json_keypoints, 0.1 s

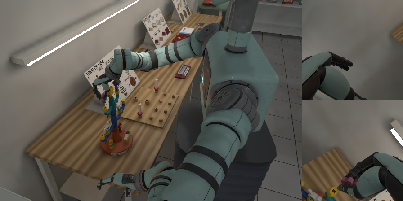R 463 -57 355, 0 0 -100, 99 -13 0, 7, tips 12 29 104, 17 48 106, 3 49 105. L 349 263 206, 42 0 -91, -91 0 -42, 81, tips 13 10 103, 18 -89 104, 3 -90 105. Base. Camera 178 705 925, 9 -80 -60, -99 -11 0
{"right": {"points": [463.5, -57.4, 475.0, 449.6, -55.1, 355.0, 476.5, -58.7, 354.9], "thumb": [12.3, 29.1, 104.3], "index": [17.4, 48.5, 105.6], "middle": [3.0, 49.2, 105.3]}, "left": {"points": [298.4, 262.7, 314.4, 303.1, 262.8, 184.4, 394.4, 262.6, 226.6], "thumb": [12.7, 10.4, 103.3], "index": [17.8, -89.1, 104.2], "middle": [3.4, -89.6, 105.2]}, "base": [0.0, 0.0, 0.000]}

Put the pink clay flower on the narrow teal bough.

{"right": {"points": [461.6, -58.6, 474.5, 451.2, -56.8, 354.5, 471.0, -59.4, 354.5], "thumb": [13.6, 42.8, 99.6], "index": [16.9, 38.7, 101.8], "middle": [3.4, 44.8, 103.3]}, "left": {"points": [298.3, 262.5, 314.4, 303.1, 262.8, 184.3, 394.4, 262.6, 226.7]}, "base": [0.1, -0.1, 0.000]}
